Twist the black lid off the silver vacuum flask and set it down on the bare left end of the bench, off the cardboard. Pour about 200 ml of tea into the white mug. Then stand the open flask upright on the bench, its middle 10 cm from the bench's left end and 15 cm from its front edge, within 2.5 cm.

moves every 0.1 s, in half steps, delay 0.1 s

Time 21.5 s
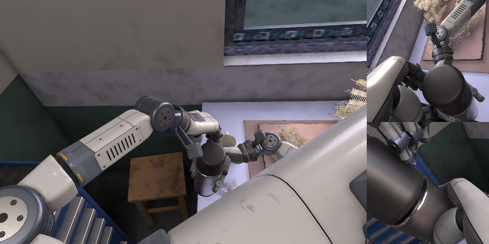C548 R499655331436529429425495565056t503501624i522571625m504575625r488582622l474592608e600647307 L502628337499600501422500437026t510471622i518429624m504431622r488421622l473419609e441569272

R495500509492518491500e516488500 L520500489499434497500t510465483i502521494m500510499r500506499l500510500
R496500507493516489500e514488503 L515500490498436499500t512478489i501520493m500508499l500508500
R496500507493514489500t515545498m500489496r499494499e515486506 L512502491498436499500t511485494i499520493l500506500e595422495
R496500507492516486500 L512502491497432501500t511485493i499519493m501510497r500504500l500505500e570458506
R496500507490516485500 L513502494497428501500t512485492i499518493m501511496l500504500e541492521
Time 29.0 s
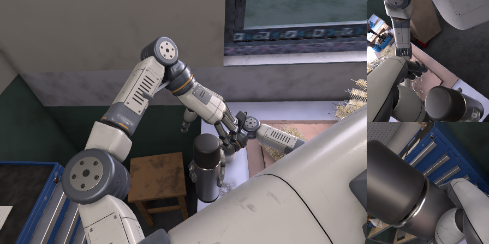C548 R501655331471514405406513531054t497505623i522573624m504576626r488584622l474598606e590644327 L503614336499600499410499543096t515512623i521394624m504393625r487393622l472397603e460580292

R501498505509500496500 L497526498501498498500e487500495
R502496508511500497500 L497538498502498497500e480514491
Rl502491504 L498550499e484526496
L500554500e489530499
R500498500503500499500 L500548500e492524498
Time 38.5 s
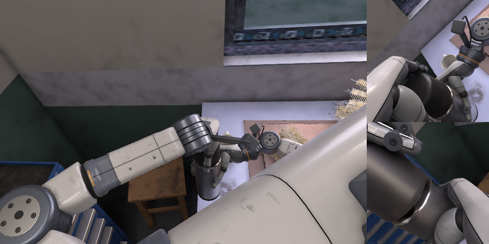C548 R499656334436521426427512567054t498505623i522572624m504575625r488583622l473591608e603641315 L505629336500600500471500404096t515511623i521395624m504396625r488395622l472397603e440579276

R501498498501480498500 L498500499502578501500
R501498498501480498500 L498500499502580501500i499498500
R503498499500482500500 L497500498502580501500i499500500
R503496499501482498500 L497500498502580501500e520524525
R501496498501482498500 L497500498502580501500
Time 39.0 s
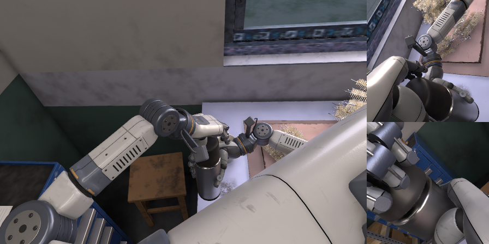C548 R500656334450520416416513553054t498505623i522572624m504575625r488583622l473591608e598642321 L505629336500600500414500448096t515511623i521395624m504396625r488395622l472397603e439589276

R503498499501482498500 L498500499501578503500
R503498499500482500500t505541498m501488496l502492502 L498502499499578502500
R500496500502482501500 L498500499499578502500e556498543
R500496500503484499500 L498500499502566501500e547478534
R501498498501488498500 L498500499502548501500e535472523
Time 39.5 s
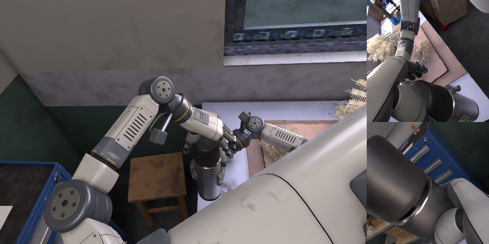C548 R501656333466520408408513537054t498504623i522572624m505575625r488583622l474591608e592642327 L504629335500600499402500519096t515511623i521396625m504396625r488395622l472397603e450593287

R503498499501494498500 L498500499500528500500
hold
L500500500
hold
hold
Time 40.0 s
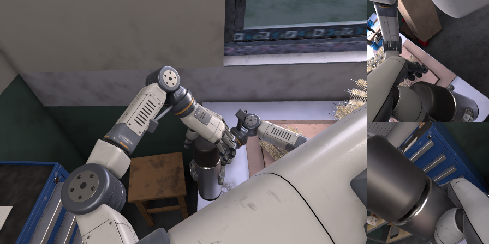C548 R501656333471520406406514532055t498504623i522572624m505575625r488583622l474592608e591642329 L504629335501600500409501542096t515511623i521396625m504396625r488395622l472397603e455589291

R499498502504500500500 L500498504e503486499
R498498503506500501500i498479495r500495499l503493502 L499498506502500501500
R499496506506500501500 L499496511
R499496506508500502500 L498496512e512488507
hold
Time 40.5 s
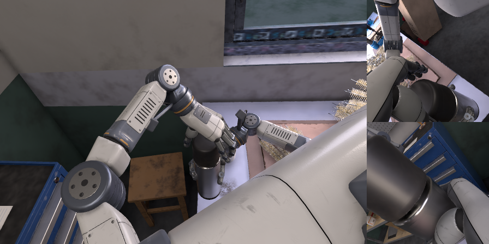C548 R501656333471522407406512532055t497504623i521573624m505575626r488583622l474593607e590642329 L503629337500600500409500542096t515511623i521396625m504396625r488395622l472397603e456587291

L499498502t500491501i500505501m500505500r500505500l500504502
L500500500
Lt500491501i500506500m500505500r500505500
Lt500494500i500504500m500505500r500505500
Lt500494500i500504500m500505500r500505500
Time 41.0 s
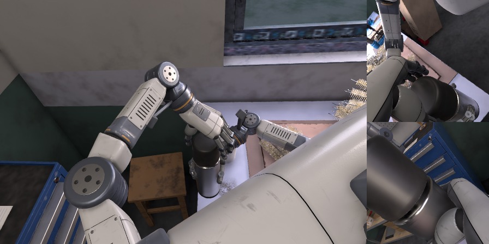C548 R501656334471524407406510532055t497504623i521573624m505575626r488583622l474592608e590642329 L503628338500600501409500542086t515502624i521401626m504401625r488400621l472401605e458586292

Lt500494500i500505500m500505500r500505500
Lt500499500m500505500r500505500l500496498
Li500504500m500505500r500505500
Li500504500m500505500r500505500
Lt500499500i500504500m500505500r500505500
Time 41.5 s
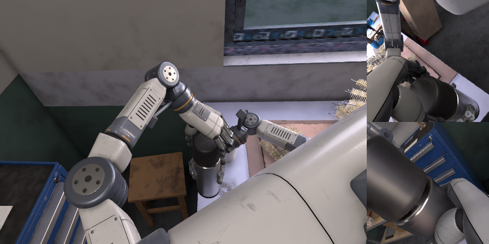C548 R501656334471524407406510532055t497504623i521573624m505575626r488583622l474593607e590642329 L503628338500600501409500542075t515498624i521408626m504408625r488408621l472398603e458586292

Rr500495500l501493502 Li500504500m500505500r500505500
Li500504500m500505500r500505500
Li500504500m500505500r500505500
Li500504500m499500500r500505500
Li500504500m500499500r500505500
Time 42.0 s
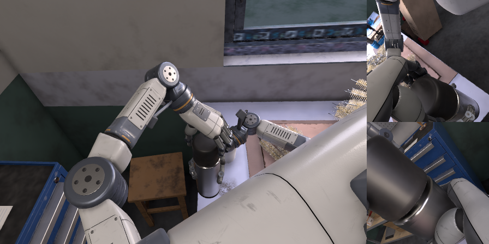C548 R501656334471524407406510532055t497504623i521573624m505575626r488584622l474592608e590642329 L503628338500600500409500542070t515499624i521414626m504414625r488415621l472397603e458586292

Lt500489501m500503500r500503500
Lt501469498i500513499m500508499
Lt503452492i500522497m500513498l500501501
Lt504449488i500526496m500515497
L501498498500496500500t504450488i499528495m501516497r500502500l500502501
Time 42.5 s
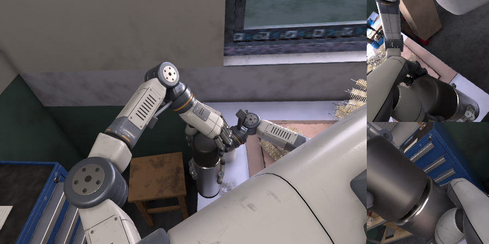C548 R501656334471524407406510532055t497504623i521573624m505575626r488584622l474593607e590642329 L503628338500600501409500542066t515496624i521415625m504414625r488420621l472397603e458586292

R499496502501504498500 L501498498500486500500m501517497l500503501
R499498502501510498500 L503498499500466500500r500507499l500503502
R499498502501514498500 L503498499498448499500l500504502
R499496502501518498500 L504498498499434497500l499503502e447486460
R497496501501520498500 L504498498501426498500l500502501
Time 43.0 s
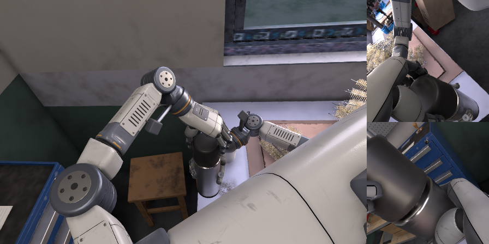C548 R500656334465524409408510538055t496504623i521573624m505575626r488584622l474593607e592642327 L503628338499600500402499520065t515495625i521415625m504414626r487421621l473403606e452586288

R497496501501522498500t508541498m500488496l501493502 L504498498501426498500
R499498502500522500500 L503498499501426498500
R498498503500522500500 L504498500501424498500l500502501e475450458
R499496502501520498500 L504498500501424498500
R499496502501520498500 L505498499499426497500
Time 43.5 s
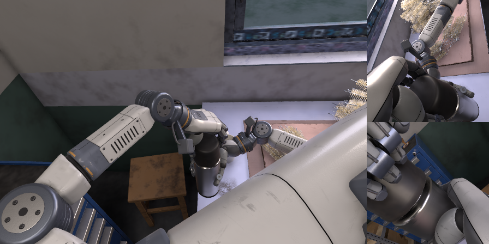C548 R499656335448524418418510556054t496505623i521573624m504575626r488584622l474593607e599642321 L504628338499600500412499453065t515495625i521415625m504414626r487421621l472406607e441577276

R499496502501520498500 L504498500499428497500l500503501e526412478
R499498502499518497500t510541498i500478494l500492502 L503498499501432498500
R499496502499518497500 L503498499501432498500
R499498502499520497500e519490488 L504500500500432500500l500504501e555442501
R498496503498520499500 L503500502500428500500e551464511
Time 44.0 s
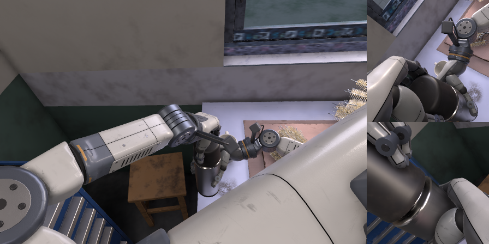C548 R499656336434524429429509570054t496505623i522572624m505575626r488584622l474592607e604641315 L504628338501600500459500409065t514495624i521415625m503414626r487421621l472410609e449555271

R498496503498520499500 L503500502500424500500
R498496503499522497500 L503500502500424500500
R499498502500522496500 L502500501500424500500t506451488r501506500l500502500e558488531
R499498502499520497500 L502500501500426500500e540512539
R498496503499516497500t511540498i499479495l499492502e513484505 L502496501500440500500e524526539
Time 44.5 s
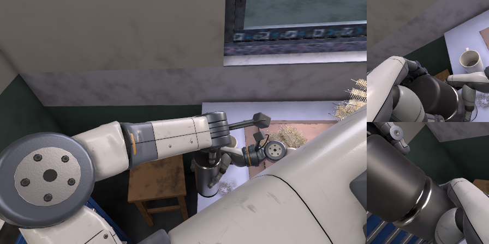C548 R498656337421524444444509582053t496505623i522572624m505575626r488584622l474592607e608640309 L504628339501600500526500404065t514494624i521415625m503414626r487421621l472414610e463548276

R499496502499510497500 L503490502499458502500e512526528
L504488500500476500500t506451488i499529495m501518496l500501500e503520518
L505488499500490500500e497514510
R502504501499500495500 L503490499e495508504
hold
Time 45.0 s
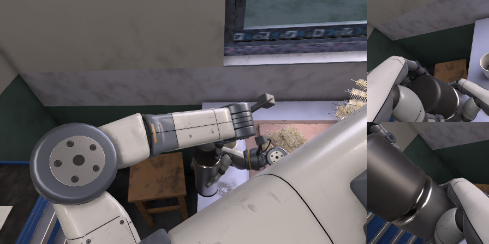C548 R497655337416523451451509587053t498506623i522572624m505575626r489584622l475592607e609638308 L504626339500600500557500418065t515494625i521414625m503414626r487421622l472416610e465554282

L504492500
hold
hold
L504492500500498500500
R500506500499500495500 L504492500500492500500e500508507
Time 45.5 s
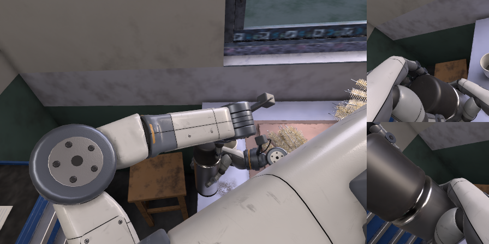C548 R498655337416523451452509587053t498506623i522572624m505575626r489584622l475592607e610638308 L504626339500600500557500418065t515494625i521414625m503414626r487421622l472416610e465554282

R500506500499502495500 L503492502500476500500e505522519
R502508501499504495500 L503494502501458498500e513538533
R502508501498506496500 L503494502501442498500e523550541
R500506500498508496500e501502494 L503492502501432498500e531554543
R500500500499508497500 L502496501498434499500r501503499l500501500e538540534
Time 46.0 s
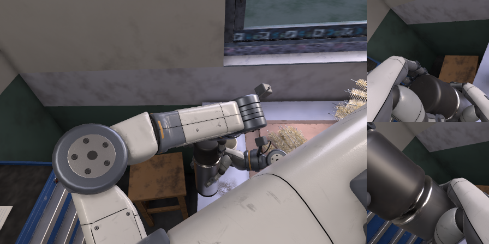C548 R498655338414523454455509589053t498506623i522573624m505575626r489584622l474591607e610638308 L504626339500600501579500438065t516494625i521414625m503414625r487421622l472416610e467562288

R500498500500506496500 L503498499498438499500
R500500500500504496500 L501500498500452500500
R500500500502504497500 L501500498500472500500t502452488i499530495r500506499l500501500
L503500499498488499500
hold
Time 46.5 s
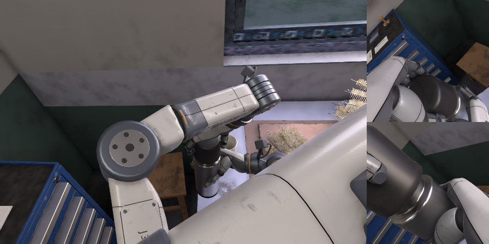C548 R497656338411523460461510592053t499506623i522573624m505575626r488584622l474591607e609640304 L503625340500600501598501481065t517494625i521414625m503414625r488421621l472417610e475568294

hold
L503496499
L503492499
L503480499t501452488r501504500l500501500
L503466499
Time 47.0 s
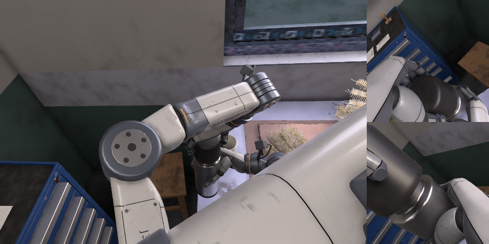C548 R497656338411523460461510592053t499506623i522573624m505575626r488584622l474591607e609640303 L503625340500600501598500482065t517494625i520414625m503414625r487421621l472418610e476568294

L502452497e511462485
R502500501 L500442496500502500500e512452479
R508500507t507540498m499488496 L500446493500510500500e503454474
R516500516499498497500 L494456490498516499500e493458473
R530496531499496497500e520468530 L490472485499524502500e476468473
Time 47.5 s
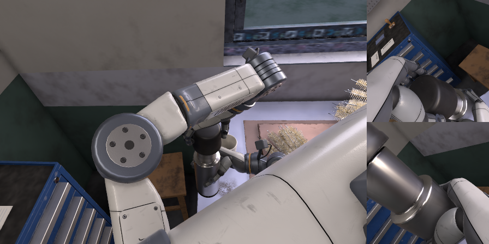C548 R498656339411524460461510592054t499506623i522573624m505576626r488583622l474591607e610639304 L503613339500600501598500479065t516494625i520414625m503414625r487421622l472419610e477559290

R542490547500494496500e515480511 L487484479499532502500e461480475
R551478557501494498500e509490501 L486490476500534500500e454488476
R553466560501494498500e508488507 L485492478500534500500e452490475
R554460563502492497500t506540497l500494502e506486517 L485494478500536500500
R549464563502492497500e503486527 L487498479500536500500t500452488l500501500
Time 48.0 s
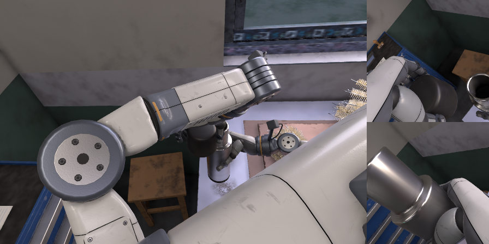C548 R509652351414525456457510590054t498505623i522573624m504576626r488583622l474591607e613635307 L500608334500600501588500453065t516494625i520414625m503414625r487421622l472419610e467553283

R544476564505494496500e497488533 L486510480500536500500
R542486568507494495500e493490537 L486524485497536501500
R542492568508494493500e491492541 L484544491499536502500
R542496568509494492500e490492542 L485558494500536500500e451544493
R542498568509496492500e487488543 L486566497500536500500e450552494
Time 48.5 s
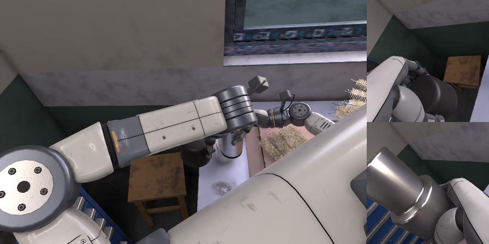C548 R521647369418530452452508587053t498506623i522573624m504576626r488583622l474592608e611633315 L496613330500600500567500426065t514494624i520414625m503414625r487421622l472420610e455556277

R541500569509496492500e485486547 L485570498500536500500
R537502565511496493500e483484546 L486570497500536500500
R534506561514496492500e481486545 L486572497500538500500
R525514553517496487500t505539497r500494499l500495502e481488537 L486570497500538500500
R515524546521498484500e483492530 L484570496500536500500
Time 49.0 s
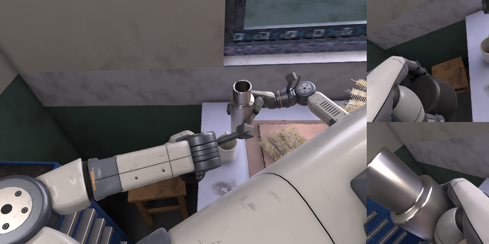C548 R531648386422539451448502585053t498506623i522573624m504576626r488583622l474592608e607630327 L492633329500600500538500407065t514494624i520414625m503414625r487421622l472420610e442569274

R508530539525500484500e484496521 L484570496500536500500
R503536534527500481500e485502514 L484572496500536500500
R501536531529500482500e487504511 L486570497503536499500
R499536530529500482500e486506508 L486570497503536499500
R499536530529502482500e486506508 L485568498500536500500
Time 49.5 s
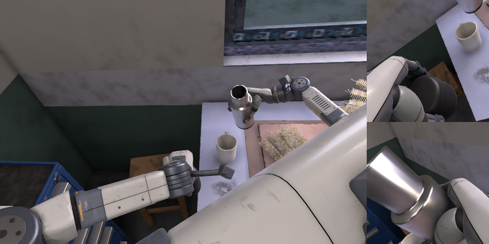C548 R534658397429559461446491584053t498506623i522573624m504576626r488583622l473593608e601630333 L489652328500600500504500400065t514494624i520414625m503414625r487421622l472420610e434582268

R501536531527502481500t504539497l501495502e486506508 L488570498500536500500
R500532528525500484500e486506508 L500568500500532500500
R500524521521500487500e490504506 L514562503500528500500
R501514514515500490500l502499500e494502503 L535558506502526501500
R502504508508500493500e499500502 L554556510502522501500
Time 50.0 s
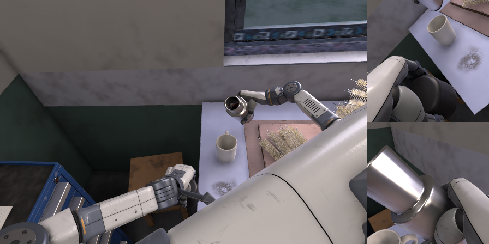C548 R533669405438575476445480581054t498506623i522573624m504576626r488583622l473595607e597632335 L488671328500600499473499404065t514494624i520414625m503414625r487421622l472420610e432592267

L564554513500518500500
R502496501 L565552514501516498500
L556552511501512498500t503452488r501505499l500501500e533558526
L540552507502510501500e528564511
Rt502539497r500495500 L520548505502506501500e517556498
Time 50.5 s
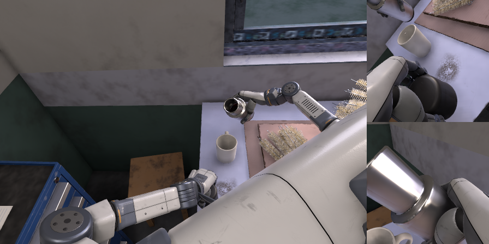C548 R533670406440577478444479580054t498506623i522573624m504576626r488583622l473596606e596633335 L503686332500600500456500410065t514494624i520414625m503414625r487421622l472420610e442605278

L510542503e512542495
L503532499e507530495
L501524498
L498514499
L500508500
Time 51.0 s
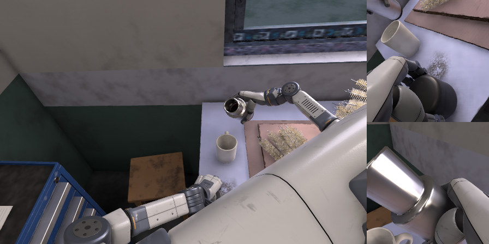C548 R533670406440577478444479580054t497506623i522573624m504576626r488584623l473597606e596633335 L506696332500600500454500411065t514494624i520414625m503414625r487421621l472421610e445616277

hold
hold
hold
Lt501474498i500515499m501509499r501503500
Lt499500500i500501500m500501500r500501500
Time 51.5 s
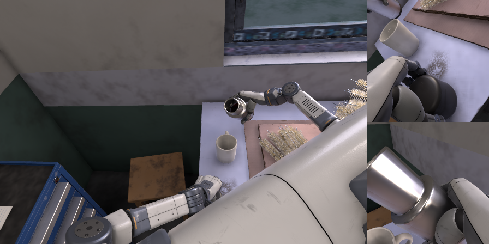C548 R533670406440577478444479580054t497506623i522573624m504576626r488584623l473597606e596633335 L506697332500600500454500411065t514495624i520415625m503414625r487421621l472421610e445616278

Lt500502500i500498500m500498500r500498500l500498500
Lt500504500i499496500m500496500r500496500l500496500
Lt501509499i500489500m500489500r500487501l500489499
Lt501517498i500483499m500481500r500475500l500482495
Lt501512499i500489500m500487500r500480500
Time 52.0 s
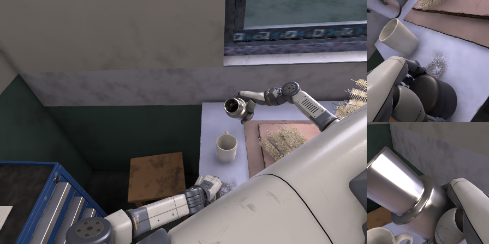C548 R533670406440577478444479580054t497506623i522573624m504576626r488584623l473597606e596633335 L506698332500600500454500411076t514500624i520410626m503409626r487416622l472416610e445617277

Lt500505500i500494500l500490496
Lt500498501
Ll500497499
Ll500498499
hold
R500496500504500498500 L499498497
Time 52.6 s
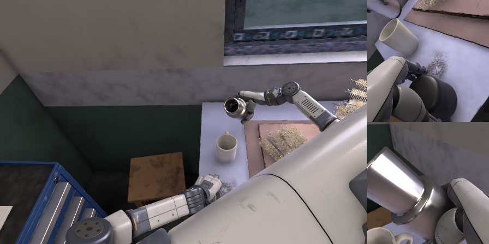C548 R533670406440577478444479580054t497506623i522573624m504576626r488584623l473597606e596633335 L506698332500600500454500411096t515510624i520399626m503396626r487396622l472399604e445617277

R502496501 L501494498
R503500502507500495500t504539498r500495499l503496501 L500478500
R505504503511500493500 L498456499
R505510503515500490500 L491438495504502500500t500502499i501495498m501497499r500497500l500498499
R507514504516500488500 L480428491510502499500
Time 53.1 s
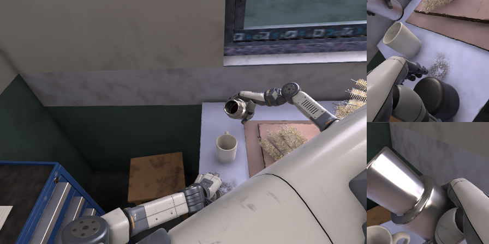C548 R534672407442579481444477579055t497505623i522573624m504576626r488584622l474597606e597633335 L506693332500600500454500411096t515510624i520399626m503396626r487396622l472398603e444614277

R509516505516500488500t504540497i499480496l501496502 L463430484517504498500m500498500
R509518505518500489500 L446436478528506500500i500496499e442474428
R506518506518500489500 L435444472532508500500
R506516506516500488500i499478495l501497501 L430446469535510499500
R506518506516500488500 L427448470535510499500
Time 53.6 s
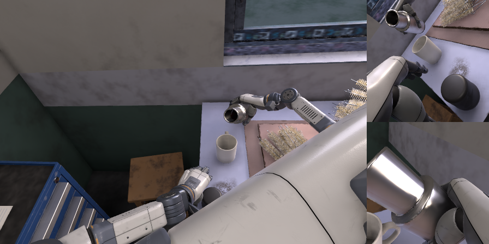C548 R536677409449586493442471576054t497506623i522573624m504576626r488584622l474596606e597635332 L495675329501598520450517415096t515512623i521395625m504394625r487393622l472396602e431606262

R506518506516500488500 L427448470535508499500
R506518506518500489500t506538498l501500500 L429448471535508499500
R504516505518500489500l501490503 L427448470535510499500
R502512504516500488500l500499500 L433454473532508500500
R504508505516500488500 L442460476530506501500
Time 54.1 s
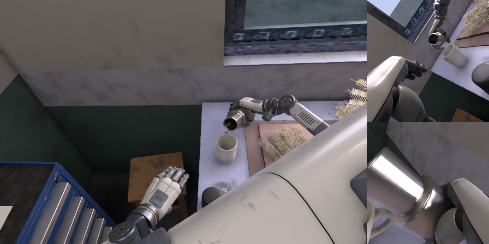C548 R537684410456590505439466572054t497506623i522573624m504576626r488584622l475596606e596637330 L476660322504586551444544430096t515512623i521394624m504394625r487393622l472396602e424605229

R504506505518500489500l500493502 L457472482521506500500
R503502502515500490500l500490503 L475486488512504500500
R502498501512500491500 L489496496
R502494501511500493500
R502490501510500494500
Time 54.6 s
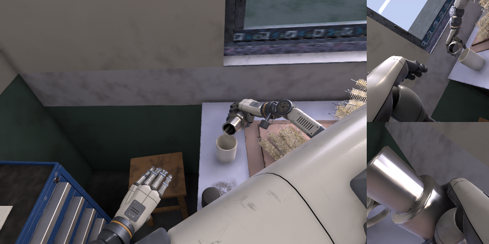C548 R538686412464592517436463567054t498505623i522573624m504576626r488584622l474591608e596639328 L467653318506576564441555440096t515512623i521394624m504394625r487393622l472396602e427606215

R502488501510500494500e511492501
R502488501508500493500t503540497l501495502e511492501
R502490501507500495500e509494501
R502492501505500496500e506496501
Re503496502
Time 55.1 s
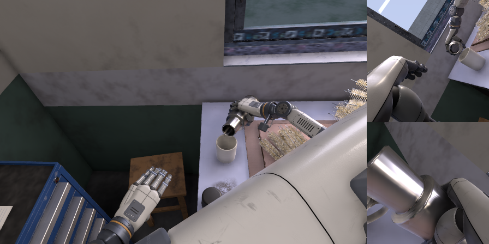C548 R539685412467592523435460565054t498505623i522573624m504576626r488584622l474593608e598638328 L466653319506577564441554440096t515512623i521394624m504394625r487393622l472396602e427606215

R501494498m500488496l501495502
R500494500503500499500
hold
Rl501498501
hold
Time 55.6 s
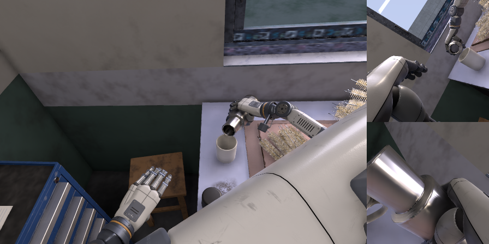C548 R539685413468592524434460564054t499505623i522573624m505576626r488584622l474594607e598638328 L466653318506577564441554440096t515512623i521394624m504394625r487393622l472396602e427606215

hold
hold
hold
R503492499504500498500
R503490499505500496500
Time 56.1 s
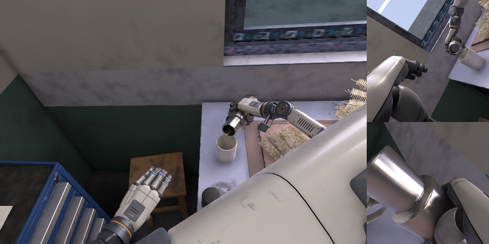C548 R539685413468592524434460564054t499505623i522573624m505576626r488584622l474595607e598638328 L466653318506577564441554440096t515512623i521394624m504394625r487393622l472396602e427606215

R500490500506500494500
R498490499507500495500
R501492498507500495500
R503490499506500497500
R502490501505500496500
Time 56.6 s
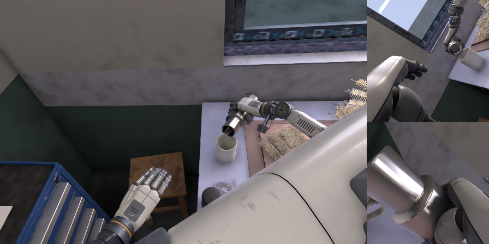C548 R539684413471591528433459562054t499505623i522573624m505576626r488584622l474595607e599637327 L466653318506577564441554440096t515512623i521394624m504394625r487393622l472396602e427606215

R502490501506500494500
R500490500507500495500
R501490498506500497500t502540497l501497501
hold
hold
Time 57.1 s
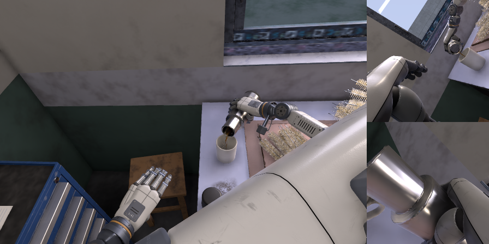C548 R539682413473591532432458561054t499505623i522573624m505576626r488584622l474595607e601636327 L466653318506577564441554440096t515512623i521394624m504394625r487393622l472396602e427606215

hold
hold
R500494500502500497500
R500494500504500498500
R500492500504500498500
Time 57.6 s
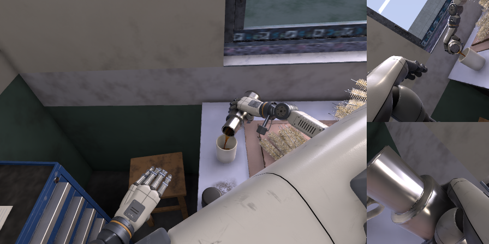C548 R539682413474591532432459561055t498505623i522573624m505576626r488584622l474596607e601636327 L466653318506577564441554440096t515512623i521394624m504394625r487393622l472396602e427606215

R501494498504500498500
R501492498
R501492498504500498500
hold
R502494501504500498500
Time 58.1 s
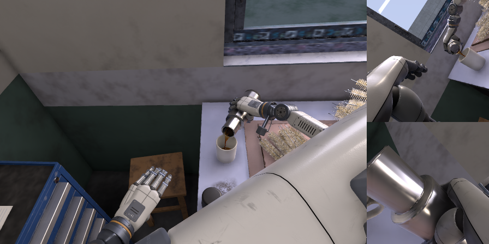C548 R539681413474590534432458560055t498505623i522573624m505576626r488584622l474596607e601636326 L466653318506577564441554440096t515512623i521394624m504394625r487393622l472396602e427606215

hold
R501494498502500497500
R501494498502500497500
R501494498504500498500
R501494498
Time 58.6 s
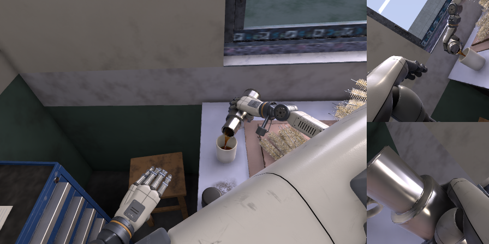C548 R539681413476590536431458559055t498505623i522573624m505576626r488584622l474596607e602636326 L466653318506577564441554440096t515512623i521394624m504394625r487393622l472396602e427606215

hold
R500494500502500497500
hold
R501494498504500498500
R501494498t501540497m500488496l502496501
